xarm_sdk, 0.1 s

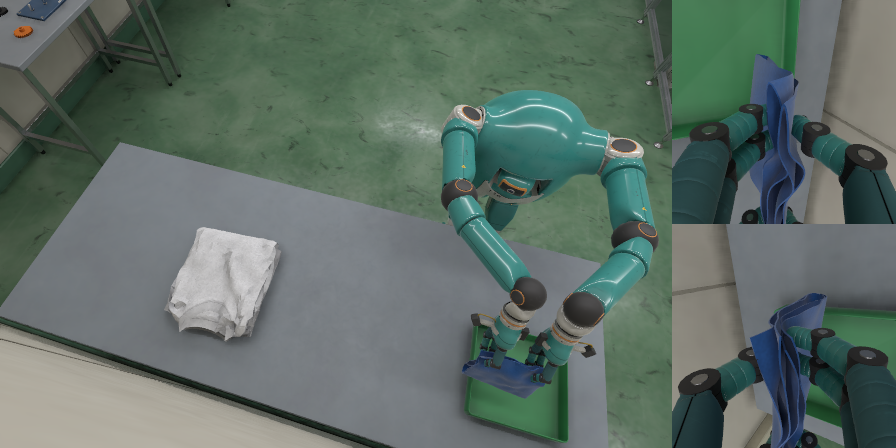R 748 -58 227, 46 0 -89, -89 0 -46, 2, tips 0 -10 144, 12 10 145, -12 9 145. L 749 56 227, 46 0 -89, 89 0 46, 1, tips 0 12 147, 12 -7 147, -12 -6 148. Base. Camera 997 -393 1218, -46 -12 -88, -28 96 1
right.set_servo_cartesian([747.8, -58.2, 226.8, -152.8, 0.0, -89.9])
right.set_gripper_position(12)
right.move_thumb(0.0, -9.7, 144.1)
right.move_index(11.5, 9.6, 145.4)
right.move_middle(-11.5, 8.8, 145.3)
left.set_servo_cartesian([749.2, 55.7, 227.3, 152.8, 0.0, 90.1])
left.set_gripper_position(6)
left.move_thumb(0.0, 11.9, 146.5)
left.move_index(11.5, -6.6, 147.2)
left.move_middle(-11.5, -5.5, 148.1)
base.move(0.0, 0.0, 0.0)

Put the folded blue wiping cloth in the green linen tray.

right.set_servo_cartesian([747.3, -58.3, 227.2, -152.8, 0.0, -89.9])
right.set_gripper_position(0)
right.move_thumb(0.0, -3.4, 140.8)
right.move_index(11.5, 4.6, 143.5)
right.move_middle(-11.5, 4.0, 143.4)
left.set_servo_cartesian([748.7, 55.5, 227.7, 152.8, 0.0, 90.1])
left.set_gripper_position(0)
left.move_thumb(0.0, -1.2, 140.8)
left.move_index(11.5, 1.9, 143.4)
left.move_middle(-11.5, 5.2, 143.1)
base.move(15.4, 27.2, 0.0)
